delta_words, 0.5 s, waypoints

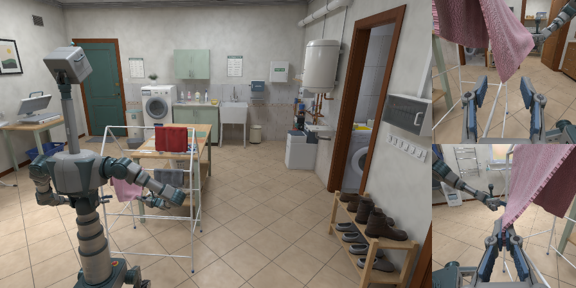R -556 941 1543, -91 1 41, 41 0 91, 3. L -826 1013 1646, 99 -12 4, 4 1 -100, 55. Base. Camera 1711, 0 32 95, 100 0 0

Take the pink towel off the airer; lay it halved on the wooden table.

R right 1 tipaway 0 close 3 L right 53 down 18 away 9 cw 2 tipright 5 B500500500
